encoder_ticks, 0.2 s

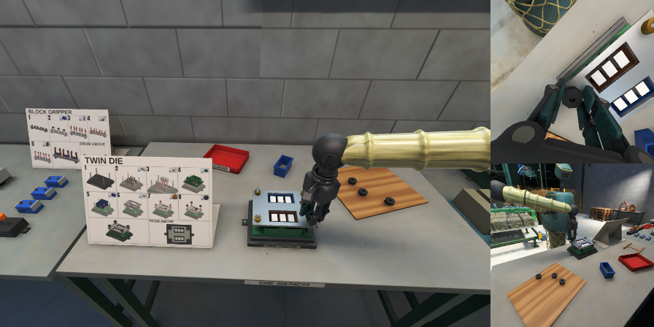R joints 119 56 60 131 -81 -76 131, 551 -212 137, 0 0 -100, 88 47 0, 31. Torso joints 637. Base. Camera 136 -2 659, 79 -1 -62, -1 -100 0
3401,2689,2729,3539,1123,1185,3543,31,637,0,0,2048

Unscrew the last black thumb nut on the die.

3389,2692,2742,3539,1118,1178,3254,20,639,0,0,2048
